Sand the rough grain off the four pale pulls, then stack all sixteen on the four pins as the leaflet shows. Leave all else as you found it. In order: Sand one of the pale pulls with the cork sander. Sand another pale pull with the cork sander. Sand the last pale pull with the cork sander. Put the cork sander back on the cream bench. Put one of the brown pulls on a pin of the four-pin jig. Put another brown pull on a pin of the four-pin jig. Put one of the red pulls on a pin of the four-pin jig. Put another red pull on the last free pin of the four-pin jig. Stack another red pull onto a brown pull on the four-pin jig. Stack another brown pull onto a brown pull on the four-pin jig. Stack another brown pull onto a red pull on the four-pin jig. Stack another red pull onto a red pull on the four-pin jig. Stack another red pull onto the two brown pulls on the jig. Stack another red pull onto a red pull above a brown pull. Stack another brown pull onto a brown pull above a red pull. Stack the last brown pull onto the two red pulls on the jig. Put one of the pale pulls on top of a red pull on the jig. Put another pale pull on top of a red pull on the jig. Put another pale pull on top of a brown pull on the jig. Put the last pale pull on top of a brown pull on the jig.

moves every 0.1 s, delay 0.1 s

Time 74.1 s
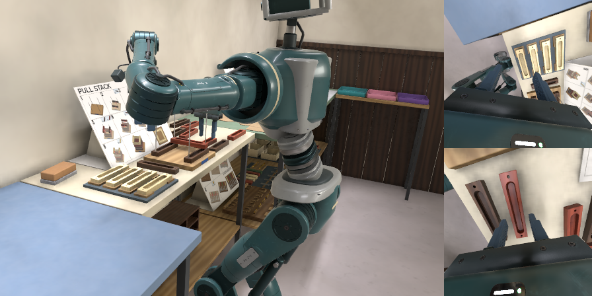C518 R486618644500600499409501540045e553542670 L447572504499600500438499578066e464539434

hold
hold
R501506500500502500500
R502511500500503500500
R501514500500503500500
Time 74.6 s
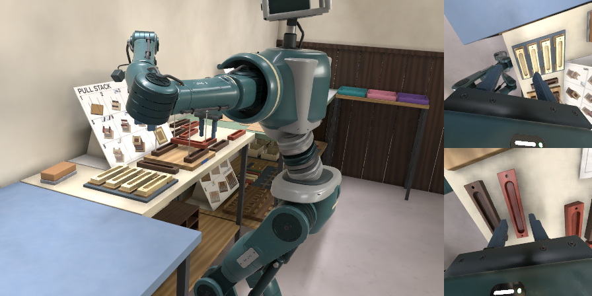C518 R487619644500600500410501543045e553542670 L447572503499600500438499578066e464539434

R500513500e496502499
R500511500
R500507500500500500475
R500504500
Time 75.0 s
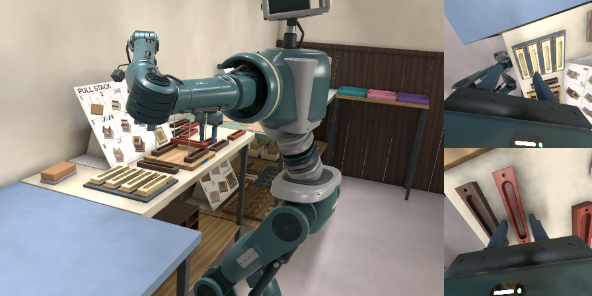C518 R487624644500600500411501545045e552544670 L447572504499600500438499578066e464538434

R500502500
hold
R500499500
R500491500
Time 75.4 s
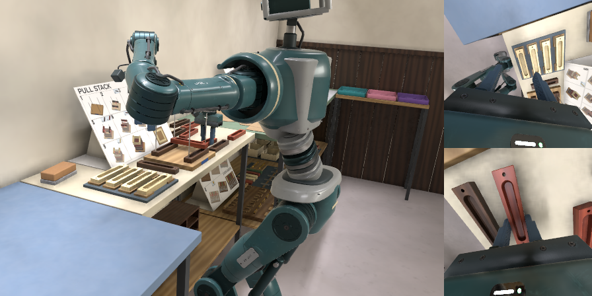C518 R487625644501600500411501545030e552544670 L447572503499600500438499578066e464538434

R500481500
R500473500
R500471500
R500477500
